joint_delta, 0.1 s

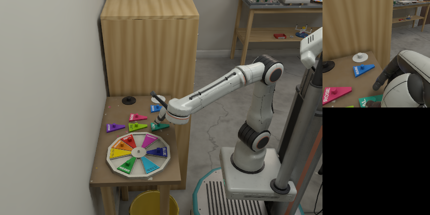R joints -30 -3 109 -86 119 127, 507 10 56, 51 -31 -80, -52 -86 0, 14, tips 21 41 177, 22 91 178, 9 62 106, -14 57 94, -30 55 84. Torso joints 200. Camera 457 1069 881, 3 -81 -58, -100 -4 0

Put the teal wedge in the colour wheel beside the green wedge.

R502506498502504501501t500501500i500500500m500500500r500500500l501500499
